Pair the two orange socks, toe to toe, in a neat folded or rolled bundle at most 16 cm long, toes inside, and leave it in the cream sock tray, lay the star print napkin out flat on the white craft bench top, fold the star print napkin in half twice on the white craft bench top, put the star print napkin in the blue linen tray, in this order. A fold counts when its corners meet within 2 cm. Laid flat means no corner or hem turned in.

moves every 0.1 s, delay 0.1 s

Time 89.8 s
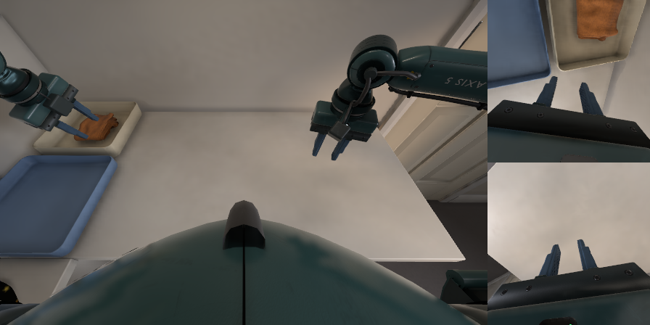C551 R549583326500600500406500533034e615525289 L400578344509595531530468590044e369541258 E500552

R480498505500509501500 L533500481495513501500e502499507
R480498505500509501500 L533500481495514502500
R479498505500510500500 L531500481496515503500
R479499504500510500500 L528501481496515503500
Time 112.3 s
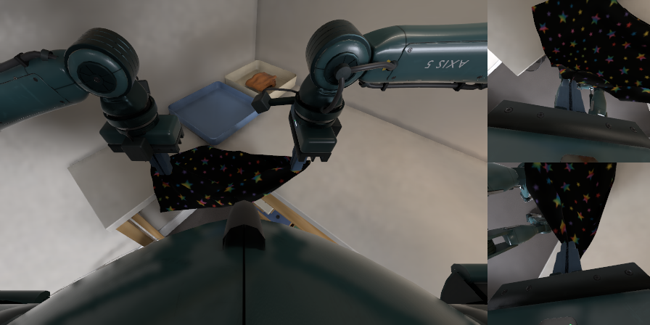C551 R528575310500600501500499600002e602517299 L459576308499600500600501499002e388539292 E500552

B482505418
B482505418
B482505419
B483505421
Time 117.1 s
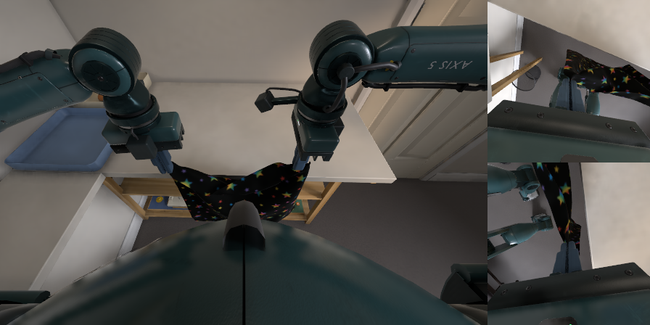C551 R529576311500600501502499600002e603518298 L459577310499600500599501514002e388539292 E500552

R506502504500503500500 L502501505500483500500
R506501504500503500500 L502500505500483500500
R506501504500503500500 L501500505500482500500
R506502504500502500500 L501500506500482500500
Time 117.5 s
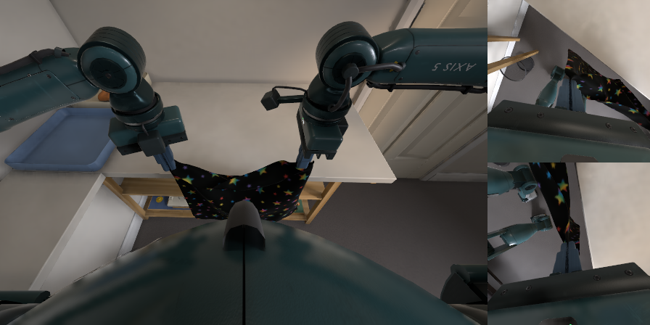C551 R532576313500600501506499600002e605518297 L460577312499600500593501538002e389539293 E500552

R506502504500502500500 L502501507500482500500
R507501504500503500500 L502501507500482500500
R507501504500503500500 L502501506500482500500
R507501503500503500500 L502501505500482500500
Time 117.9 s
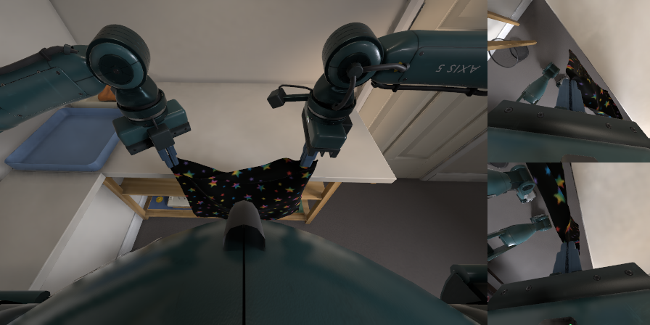C551 R534577314500600501509499600002e607519295 L460577314499600500581501558002e391539294 E500552

R507501503 L502501506500482500500
R507501504500502500500 L501500506500483499500
R506501505500503500500 L501500506500483499500
R506501504500503500500 L501500505501483500500
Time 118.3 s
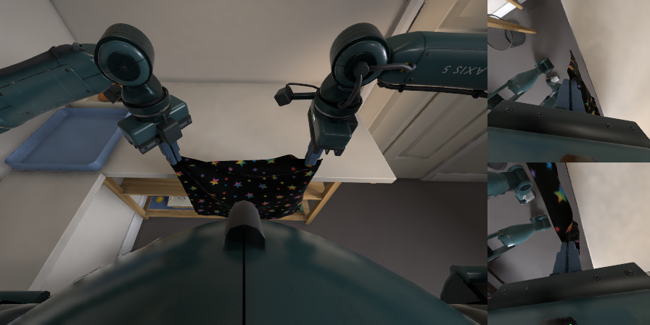C551 R538578316500600501513500599002e609520294 L461578317500600499560501580002e391540295 E500552

R506501503500503500500 L502501505501483500500
R507502503 L502501505500483500500e502497502
R506502503500502500500 L502501505500484500500
R505501503500502500500 L502500506500485500500
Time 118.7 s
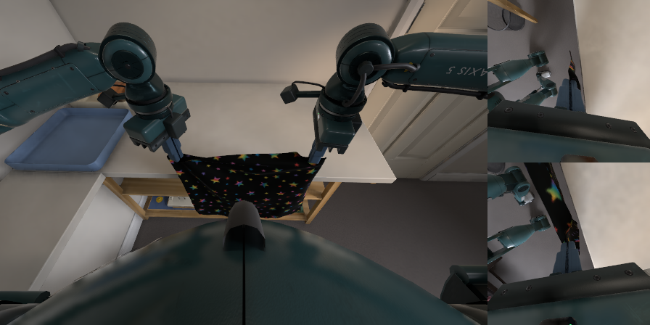C551 R540578318500600501517500599002e611521292 L462578319500600500538500592002e392539296 E500552

R505500503500502499500 L501500505500486500500
L500500503500491500500
R501500501500501500500
hold
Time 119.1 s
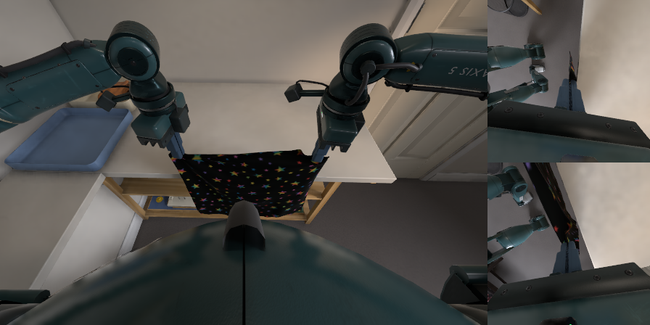C551 R542578319500600500520499598002e612521291 L463578321500600500520500598002e393539297 E500552

hold
hold
hold
hold
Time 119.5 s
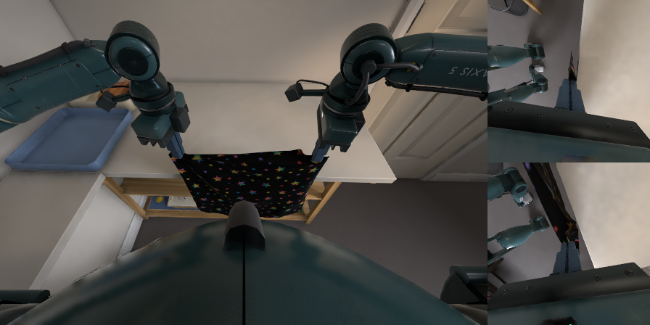C551 R542578319500600500520500598002e612521291 L463578321500600500520500598002e393539297 E500552

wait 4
R501503508500502500500 L500502508
R501505516500504500500 L501504516500499500500
R501506520500505500500 L501506520
R501506521500505500500 L501506520500499500500
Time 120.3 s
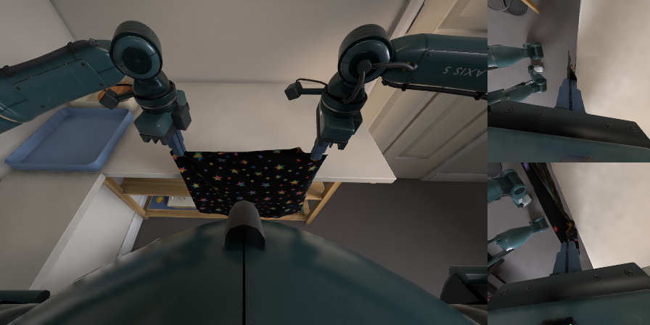C551 R542579322500600500523500597002e611522292 L463579325501600500520500598002e394540298 E500552

R501505521500506500500 L501506520500499500500
R501505521500506499500 L501506521500499500500
R501506522500506499500e492499507 L501505522501498500500
R501506523501506500500 L501505522
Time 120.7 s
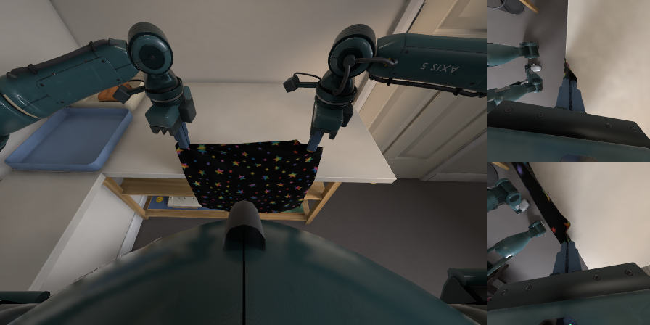C551 R543581330500600500530500595002e608523295 L463581332501600499518501598002e397541300 E500552

R500505524501506500500 L501505523500499500500
R500506523500505500500 L501505523500499501500
R500506523500505500500 L500505524500498501500
R500505522501505500500 L500505523
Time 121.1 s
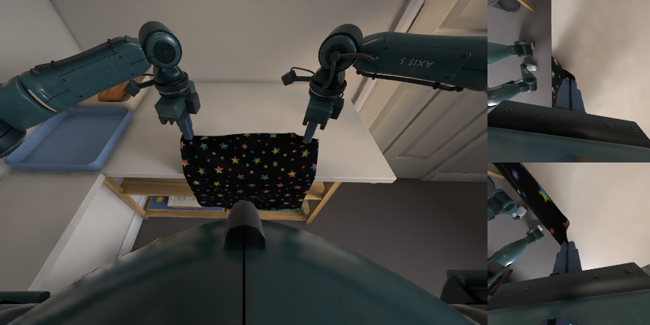C551 R543584341500600500539500592002e604523299 L464583343500600499516501599002e402541303 E500552

R501505522501505500500 L500505523501499500500
R501505523500505500500 L501505522501499500500e510497506
R500505523500505500500 L501506522
R500505522500505500500 L500505522500499500500
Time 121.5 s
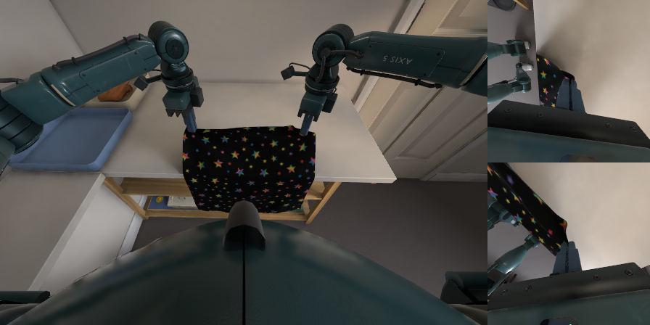C551 R543586351500600500546500589002e600525302 L464586353500600499514501599002e407541306 E500552

R500505521501505500500 L500505522500498500500
R501505521501505500500 L500505521
R502504520501504500500 L500505520501499500500
R502504518500504500500 L500504518501499500500
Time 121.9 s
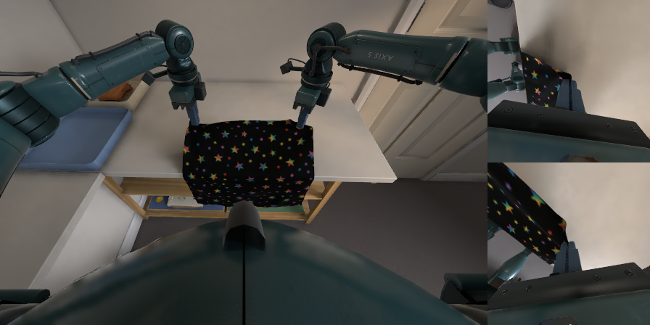C551 R543588360500600500552500585002e594527305 L464587362500600499512501599002e412541308 E500552

R501503511 L500502511
hold
hold
hold
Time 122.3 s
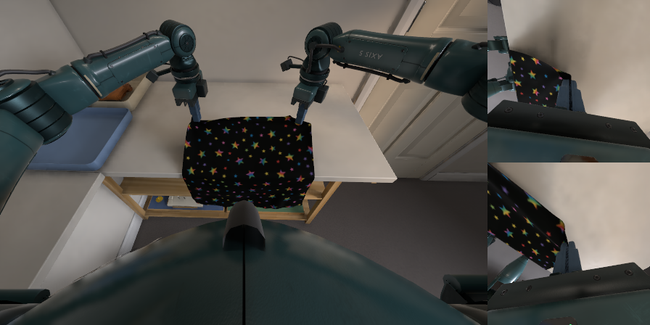C551 R543589365500600500555500583002e591528307 L464589367500600499511501599002e416541310 E500552

hold
hold
hold
hold
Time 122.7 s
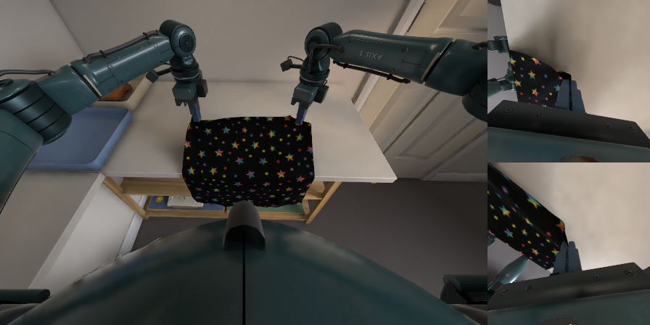C551 R543589365500600500555500583002e591528307 L464589367500600500511500599002e416541310 E500552

hold
hold
hold
hold
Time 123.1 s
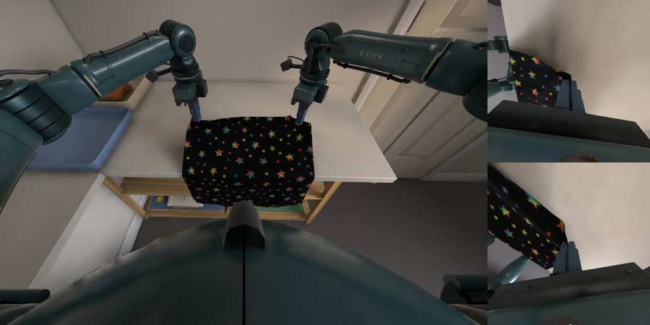C551 R543589365500600500555500583002e591528307 L464589367500600500511500599002e416541310 E500552

hold
B503500500
B512500500
B525499500
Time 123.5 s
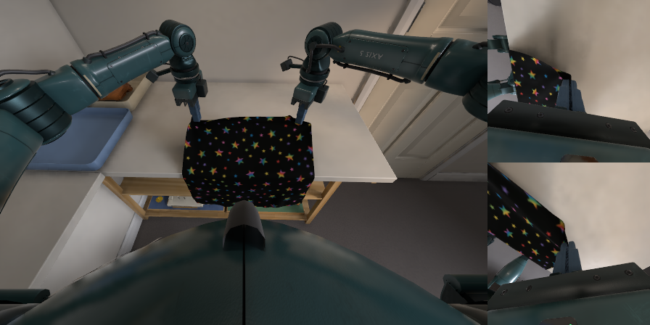C551 R543589365500600500555500583002e591528307 L464588367500600500511500599002e416541310 E500552

B539499500
B550499500
B558499500
B562499500
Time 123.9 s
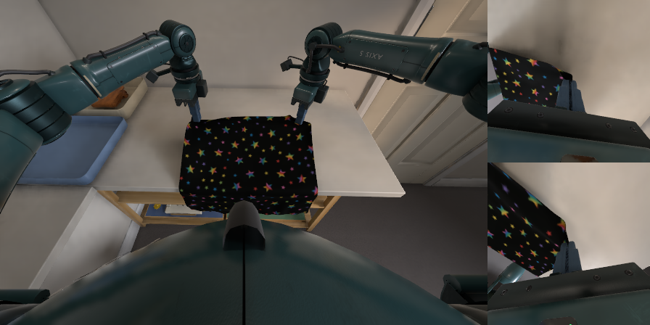C551 R543589365500600500555500583002e591528310 L464588367500600500511500599002e416541313 E500552

B562498500
B558498501
B550499501
B540500500
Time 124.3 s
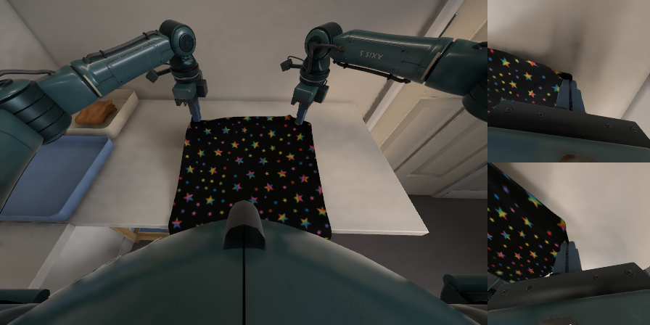C552 R543590365500600500555500583002e591528307 L464589367500600499511501599002e416541309 E500552

B527500500
B513499500
hold
hold
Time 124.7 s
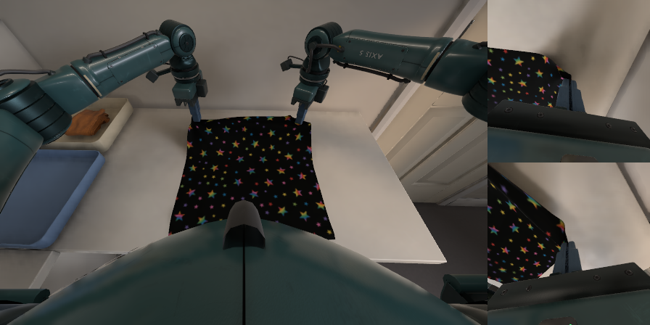C552 R543590365500600500555500583002e591528307 L464589367500600499511501599002e416541309 E500552

hold
hold
hold
hold
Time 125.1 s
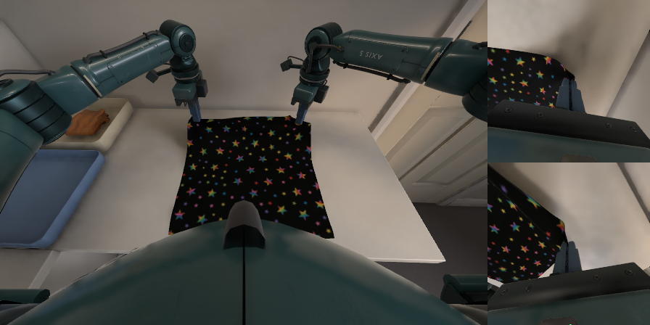C551 R543589365500600500555500583002e591528307 L464589367500600500511500599002e416541310 E500552

hold
hold
hold
R500505503500502500500 L500505503
R500510507500504500500 L500511506
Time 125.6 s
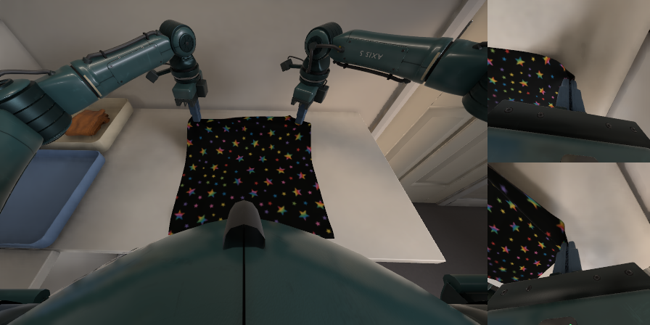C551 R543589365500600500555500583002e591528307 L464589367500600500511500599002e416541310 E500552

R500513509500506500500 L500515508
R500514509500506500500 L500515509
R501515508501506499500 L499516509
R501515508501506499500 L499517508500499500500
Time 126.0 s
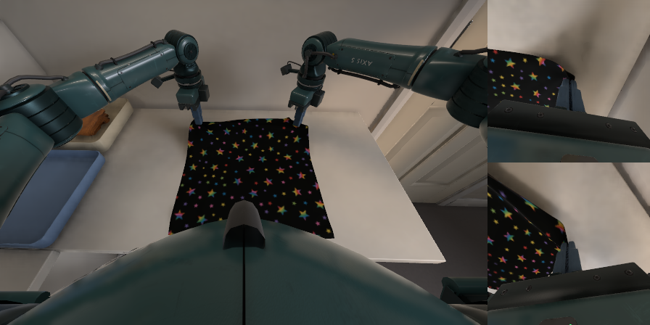C551 R543595368500600500562500578002e588530309 L464595371500600499511501599002e419543311 E500552

R501515507500505500500 L500517507500497500500
R501516507500505500500 L500515508501497500500
R501515506500505500500 L500514507501497501500
R501513505500504500500 L499514506500497501500
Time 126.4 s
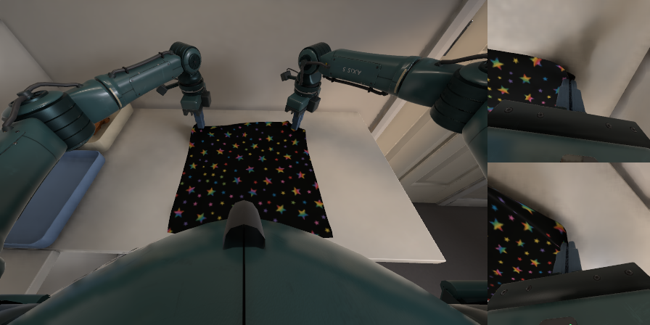C551 R544602372500600500568499573002e585534310 L464602374500600500508500600002e422546311 E500552

R501508503 L500509504
hold
R500500500
hold
hold
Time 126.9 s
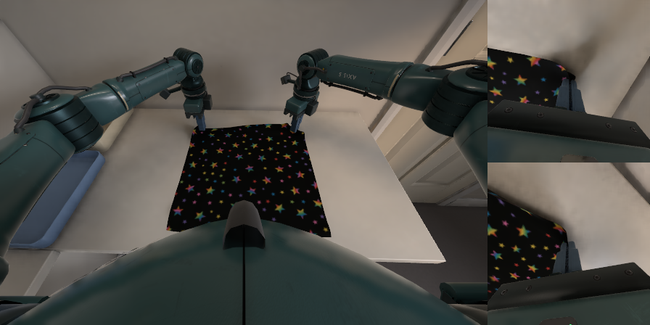C551 R544605373500600500570500572002e584536310 L464605375500600500506500600002e425547312 E500552

R504500503500500500530 L497500505500500500530
R507501507 L495500510
R509501509 L495500512
R509500509 L495499512
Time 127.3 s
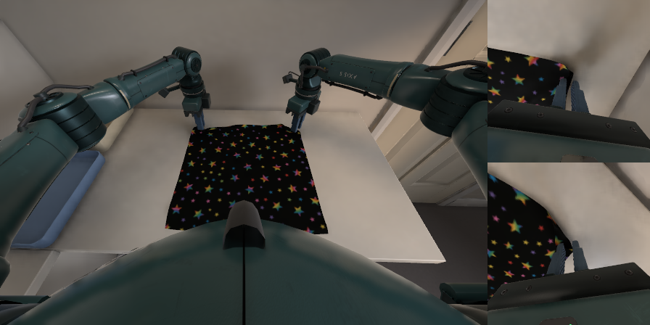C551 R546605374500600500570500572020e583536311 L463605378500600499506501600015e426547312 E500552

R510499509 L493498512
R511498509 L493497511
R509496507 L493496508
R506493505 L495494504
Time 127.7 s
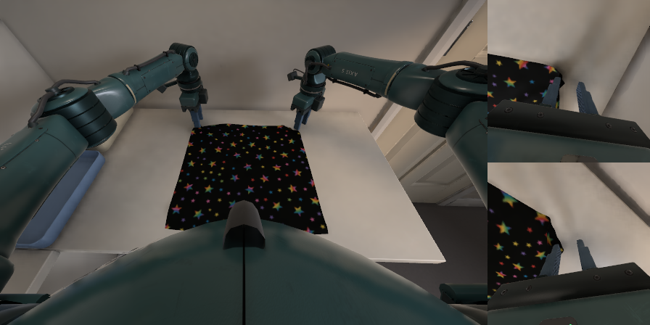C551 R551604378500600500570500572032e581537311 L460604383500600499506501600032e431545313 E500552

R503489503 L496489501
R502486501 L496485500
R502484500 L497484499
R502483500 L499485498
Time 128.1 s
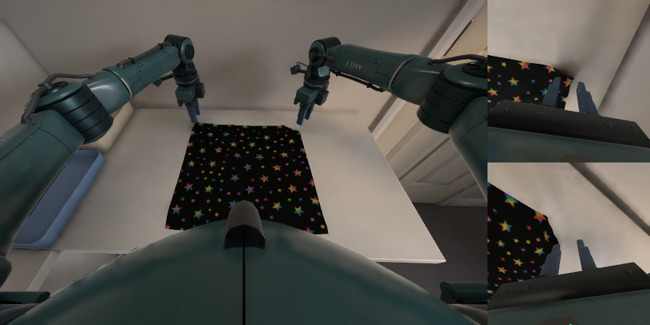C551 R552599379500600500570500572032e581535311 L458599383500600500506500600032e431543313 E500552

R500485499 L500486498
R499487498 L501486497
R498488496 L501488495
R497489494 L501489493e490493498
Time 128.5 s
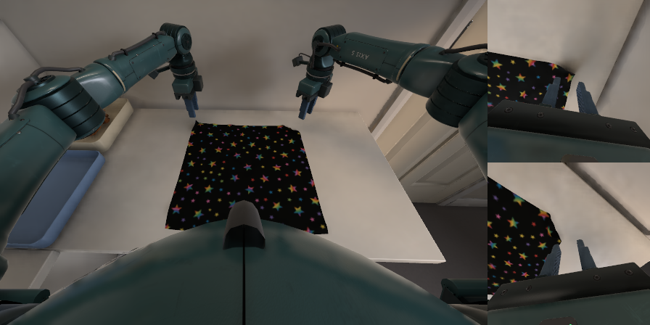C551 R552593379500600500570500572032e583532311 L458593382500600500506500600032e428541313 E500552

R497490493 L502489492
R497490494 L502490493
R498494497 L502495495
hold
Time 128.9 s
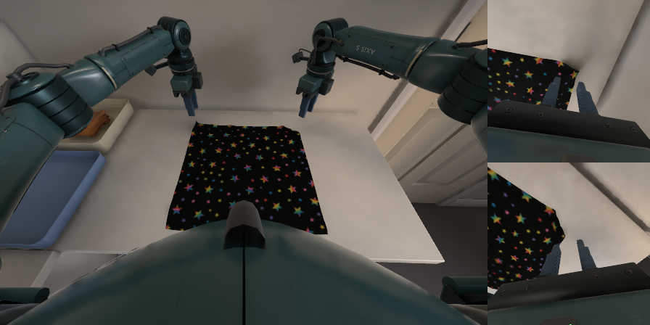C551 R550589376500600501570499572032e585530310 L459589379500600500506500600032e425539313 E500552

L500500500
hold
hold
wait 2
R497500498500500500474 L501500501500506500474
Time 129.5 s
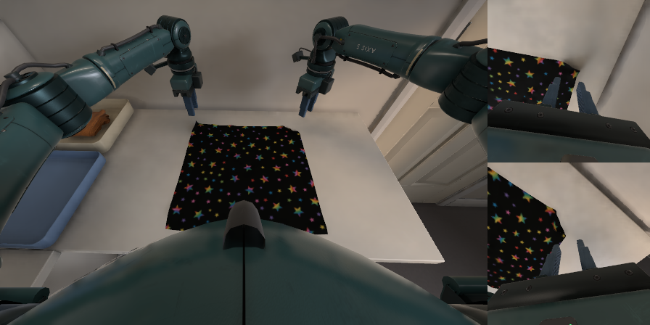C551 R550589376500600500570500572032e585529310 L459589379500600500506500600032e424539313 E500552

R493501496501499500500 L502500501500511500500
R491501496 L502500501500514500500
R491502496500498499500 L502500501500514500500
R491503496500498499500 L502501502499514500500
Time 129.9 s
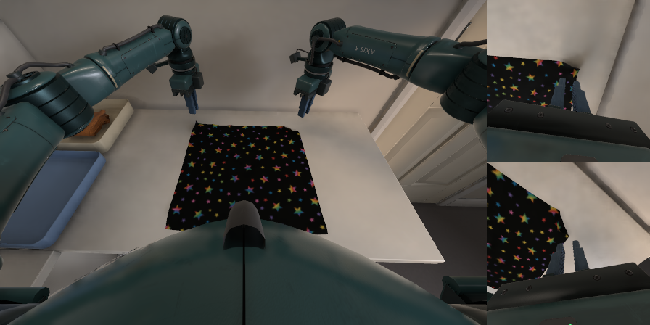C551 R548590375500600501569499572013e585529310 L459589379500600500519501598010e425539313 E500552

R491504495501498499500 L502501502499515501500
R492504496 L502501502500515501500
R492504496500498500500 L502501502500515501500
R492504497500498500500 L501502502500515500500
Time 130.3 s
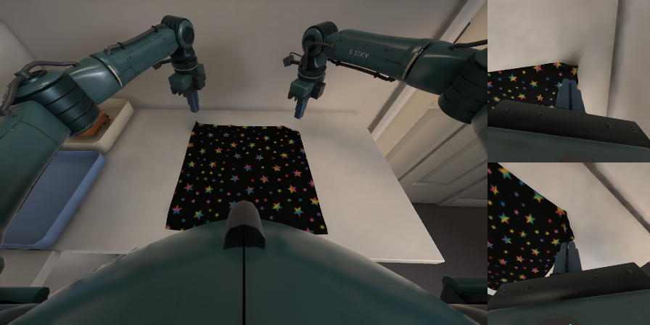C551 R544591373502600502567497574002e585529310 L460589380499600499540501592002e427539313 E500552

R492504497501498500500 L502502502499516500500
R493504497501498499500 L502502501499516500500
R493505498 L502501501500516501500
R494505499501498499500 L501502501500517501500
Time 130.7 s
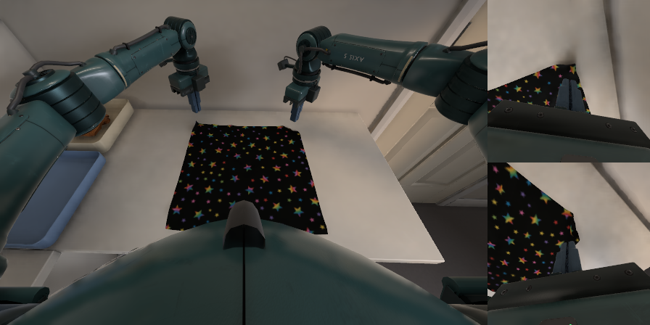C551 R541593372502600503565496576002e584530310 L461590381498600498560502580002e430539314 E500552

R494505499 L502503502500517501500
R495505498500498500500 L502504501499516500500
R496505498500498500500 L502504501499516500500
R498505499501498500500 L501504501500517500500
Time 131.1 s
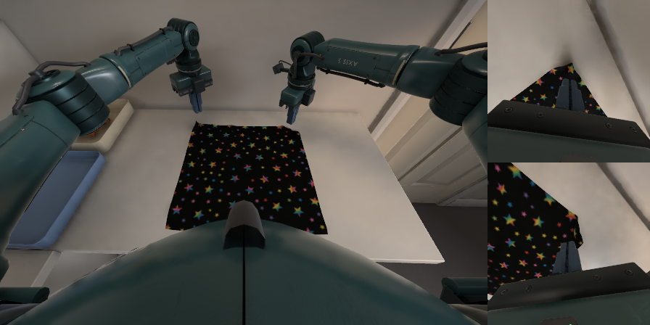C551 R538595371503600504563495578002e583531311 L462591381497600499578503562002e431539314 E500552

R499506500501498499500 L501504501500517501500
R500506500 L500504501500516501500
R499506500 L501504501500516500500e501498502
R500506500 L501504500499516500500
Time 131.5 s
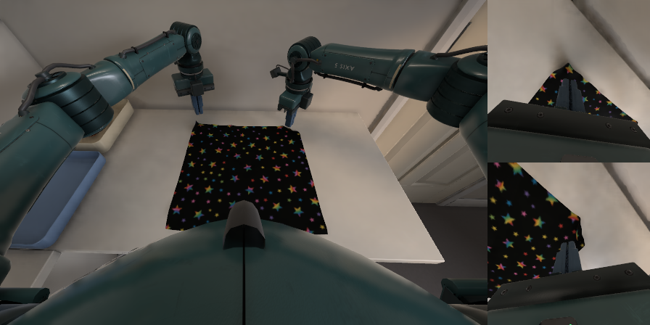C551 R538597371504600505561494579002e583532311 L462593382496600499591504541002e432540314 E500552

R501507500 L500504500499516501500
R501507500 L500505500500516501500
R500508500 L500506501500515500500
R500508500 L500506501500515500500
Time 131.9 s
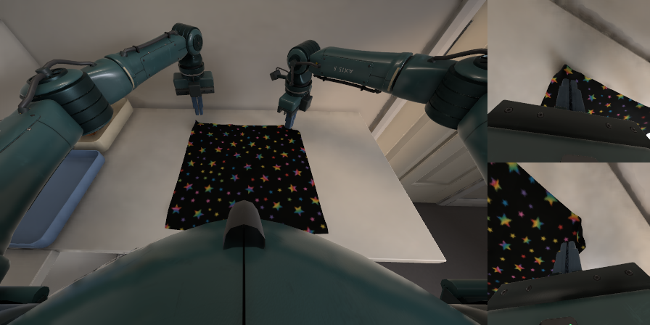C551 R538599371504600505561494579002e583533311 L462594382495600499598505518002e433539314 E500552

R500509500 L501507500500515500500
R501509501 L500512500500514501500
R501508501 L499518500500513500500
R501508501 L500522500500513500500
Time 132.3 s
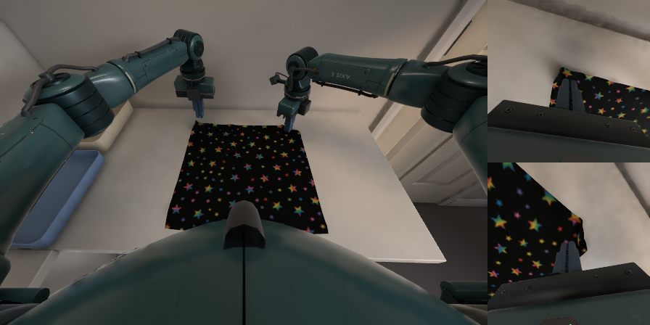C551 R538603371504600505561494579002e582535311 L462597382494600501600506497002e433541314 E500552

R501508502 L500522499500512500500
L501514499500508500500
R500502500 L500506499
hold
